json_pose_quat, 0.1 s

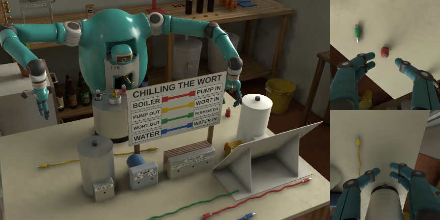R 391 -453 974, 0 0 -100, -100 -9 0, 21, tips 0 -20 146, 12 19 147, -12 18 146. L 483 491 871, 0 0 -100, -65 -76 0, 44, tips 0 31 145, 12 -30 147, -12 -30 147. Base. Camera 1815 -509 1877, -76 35 -55, 40 91 2
{"right": {"position": [0.391, -0.453, 0.974], "rotation": [0.001, -0.739, 0.674, 0.001], "gripper": 0.021, "thumb": [0.000, -0.020, 0.146], "index": [0.012, 0.019, 0.147], "middle": [-0.012, 0.018, 0.146]}, "left": {"position": [0.483, 0.491, 0.871], "rotation": [0.000, 0.939, -0.344, 0.001], "gripper": 0.044, "thumb": [0.000, 0.031, 0.145], "index": [0.012, -0.030, 0.147], "middle": [-0.012, -0.030, 0.147]}, "base": [0.000, 0.000, 0.000]}

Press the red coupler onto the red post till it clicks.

{"right": {"thumb": [0.000, -0.020, 0.145]}, "left": {"position": [0.482, 0.491, 0.871], "rotation": [-0.001, 0.939, -0.344, 0.001], "middle": [-0.012, -0.030, 0.146]}}
